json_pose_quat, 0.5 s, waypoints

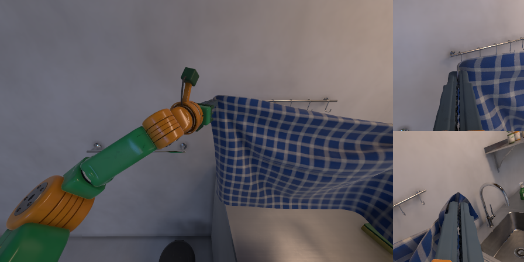R 387 -619 1417, 75 -66 2, -59 -69 -42, 2. L 549 -55 1441, 89 -46 -2, -46 -89 -1, 2. Head 0 25. Camera 146 -5 1535, 91 0 -42, 0 -100 0
{"right": {"position": [0.387, -0.619, 1.417], "rotation": [0.101, 0.586, -0.384, 0.706], "gripper": 0.002}, "left": {"position": [0.549, -0.055, 1.441], "rotation": [0.164, 0.692, -0.173, 0.682], "gripper": 0.002}, "head": [-0.001, 0.435]}

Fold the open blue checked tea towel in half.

{"right": {"position": [0.387, -0.619, 1.416], "rotation": [0.101, 0.585, -0.390, 0.704], "gripper": 0.000}, "left": {"position": [0.549, -0.055, 1.442], "rotation": [0.166, 0.691, -0.172, 0.683], "gripper": 0.003}}
